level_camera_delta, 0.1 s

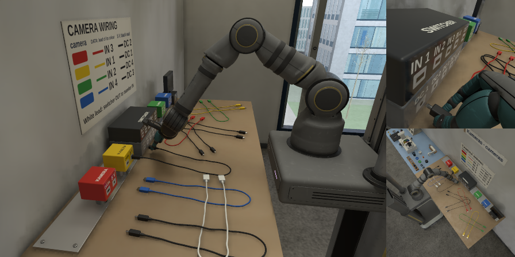R -143 461 869, -50 86 7, 14 0 99, 2, tips 15 28 105, 13 48 105, 6 38 53. Base. Camera 495, 0 41 91, 100 -1 0

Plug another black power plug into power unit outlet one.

R500500500502498498498t500508498i501492497m500499501 B500500500
